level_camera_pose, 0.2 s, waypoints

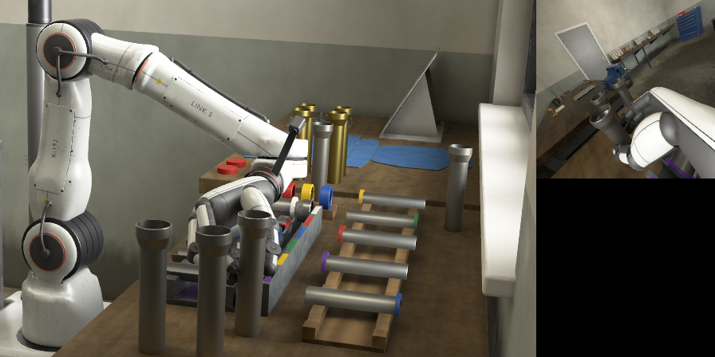R -12 406 1193, 29 47 -83, -94 0 -33, 32, tips 22 37 177, 34 90 179, 9 90 178, -14 57 94, -30 56 85. Camera 495, 1 23 97, 100 -5 0
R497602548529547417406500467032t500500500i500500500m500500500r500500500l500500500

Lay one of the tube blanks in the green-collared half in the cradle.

R497602548529547417406500467015t501519494i498492496m499491497r500500496l500500496
